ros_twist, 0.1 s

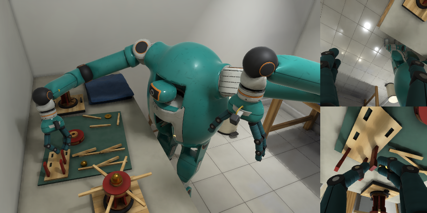R 526 -235 94, 6 32 -95, -99 -8 -9, 14, tips 0 -16 145, 12 15 147, -12 15 146. L 271 368 366, 0 0 -100, 0 -100 0, 126, tips 0 75 145, 12 -74 147, -12 -74 147. Base. Camera 769 502 792, -63 -53 -57, -66 75 4

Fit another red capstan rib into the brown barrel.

right_twist: {linear: {x: 0.000, y: 0.002, z: -0.015}, angular: {x: 0.00, y: 0.00, z: 0.00}}
right_gripper: {position: 0.014}
right_thumb: {thumb_x: 0.000, thumb_y: 0.000, thumb_z: 0.000}
right_index: {index_x: 0.000, index_y: 0.000, index_z: 0.000}
right_middle: {middle_x: 0.000, middle_y: 0.000, middle_z: 0.000}
left_twist: {linear: {x: 0.000, y: 0.000, z: 0.000}, angular: {x: 0.00, y: 0.00, z: 0.00}}
left_gripper: {position: 0.126}
left_thumb: {thumb_x: 0.000, thumb_y: 0.000, thumb_z: 0.000}
left_index: {index_x: 0.000, index_y: 0.000, index_z: 0.000}
left_middle: {middle_x: 0.000, middle_y: 0.000, middle_z: 0.000}
cmd_vel: {linear: {x: 0.000, y: 0.000}, angular: {z: 0.00}}
